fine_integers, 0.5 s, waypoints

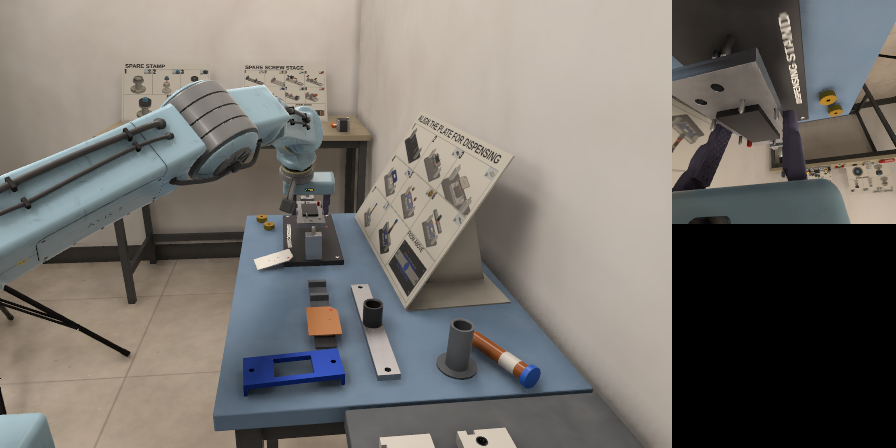R 690 -403 77, 34 1 -94, -1 100 1, 57. Camera -252 -386 436, 92 -10 -39, -10 -99 2
68973,-40275,7651,-62,27940,126,5723

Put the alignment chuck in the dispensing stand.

68998,-40398,7202,-168,27909,-64,4787
